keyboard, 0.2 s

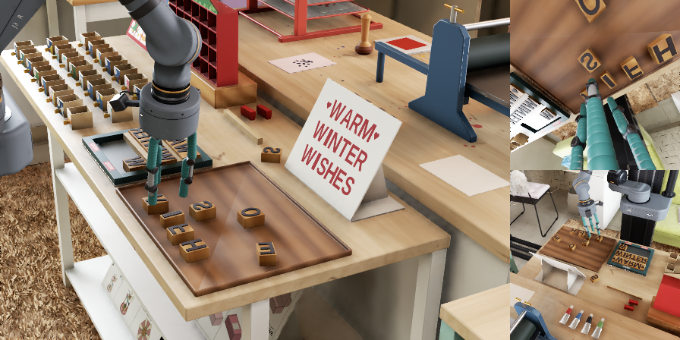R -154 701 1349, -10 98 19, 49 22 -85, 53. Base. Camera 766, 1 44 90, 100 -1 0

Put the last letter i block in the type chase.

> d7 f3 s16
